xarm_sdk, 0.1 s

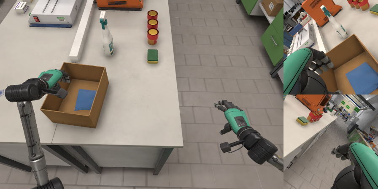R 468 -197 152, 41 6 -91, 90 13 41, 96, tips 15 -12 123, 21 106 124, 4 106 125, -12 107 122, -28 104 102. L 549 449 229, 18 -1 -98, -98 7 -19, 52, tips 15 -13 124, 21 -80 125, 4 -81 125, -13 -81 122, -28 -83 109. Camera 142 138 832, 54 -1 -84, 2 -100 2
right.set_servo_cartesian([467.7, -197.2, 151.9, 155.7, -0.4, 98.2])
right.set_gripper_position(850)
right.move_thumb(15.0, -12.4, 122.8)
right.move_index(21.3, 105.8, 124.2)
right.move_middle(3.6, 106.3, 124.8)
right.move_ring(-12.4, 107.1, 121.7)
right.move_little(-28.3, 104.5, 102.2)
left.set_servo_cartesian([548.8, 449.4, 228.9, -169.3, -0.1, -94.0])
left.set_gripper_position(461)
left.move_thumb(15.2, -13.5, 124.4)
left.move_index(21.0, -80.3, 125.5)
left.move_middle(3.9, -80.8, 125.5)
left.move_ring(-12.6, -80.7, 122.0)
left.move_little(-27.8, -83.0, 109.0)

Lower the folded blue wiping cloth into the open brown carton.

right.set_servo_cartesian([467.7, -197.3, 151.9, 155.7, -0.4, 98.2])
right.move_thumb(15.1, -12.0, 122.6)
right.move_index(21.5, 105.1, 124.8)
right.move_middle(3.6, 106.5, 124.7)
right.move_ring(-12.3, 106.5, 121.6)
right.move_little(-28.5, 105.0, 102.2)
left.set_servo_cartesian([545.7, 449.9, 230.2, -168.5, 0.0, -94.0])
left.set_gripper_position(467)
left.move_thumb(15.4, -13.5, 124.4)
left.move_index(20.9, -80.9, 125.5)
left.move_middle(4.0, -81.0, 125.4)
left.move_ring(-12.5, -80.9, 122.0)
left.move_little(-27.7, -82.6, 109.0)
